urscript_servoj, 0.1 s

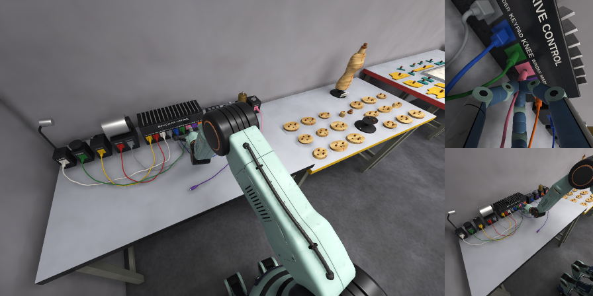R joints -11 53 91 18 -45 47, 736 90 47, 94 -5 -33, 14 -85 51, 1, tips 0 -8 147, 7 4 146, -8 6 147. Torso joints 255. Base. Camera 47 181 681, 62 -24 -75, -37 -93 0
servoj([-0.1834, 0.9322, 1.5862, 0.3213, -0.7900, 0.8153])
rq_move(253)
set_thumb([0.000, -0.008, 0.147])
set_index([0.007, 0.004, 0.146])
set_middle([-0.008, 0.006, 0.147])
set_torso([0.255])
set_base([0.000, 0.000, 0.0000])

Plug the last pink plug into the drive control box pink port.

servoj([-0.1835, 0.9374, 1.5730, 0.3238, -0.7827, 0.8119])
rq_move(255)
set_thumb([0.000, -0.008, 0.146])
set_index([0.006, 0.004, 0.146])
set_middle([-0.007, 0.004, 0.146])
